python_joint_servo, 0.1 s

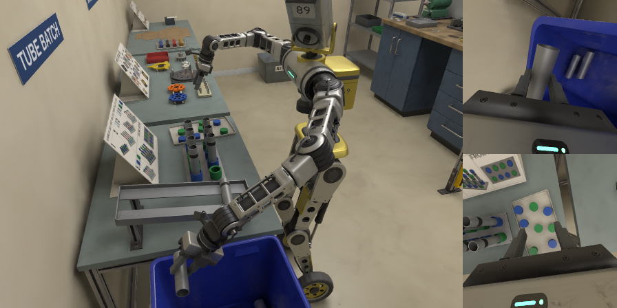R joints 94 77 -88 110 81 -74 30, 473 -362 1067, 42 3 -91, 7 -100 0, 56. L joints 77 65 -105 52 119 -27 -113, 573 582 909, 64 4 -77, -76 -6 -64, 35. Torso joints 465. Base. Camera 482 1165 1665, -9 -83 -55, -99 13 -4
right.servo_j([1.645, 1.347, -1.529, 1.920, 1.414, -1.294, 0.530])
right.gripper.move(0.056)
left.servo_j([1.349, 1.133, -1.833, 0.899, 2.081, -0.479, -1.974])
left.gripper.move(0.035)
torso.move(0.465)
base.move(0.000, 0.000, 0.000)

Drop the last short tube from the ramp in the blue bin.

left.servo_j([1.310, 1.127, -1.792, 0.854, 2.126, -0.491, -2.046])
left.gripper.move(0.025)
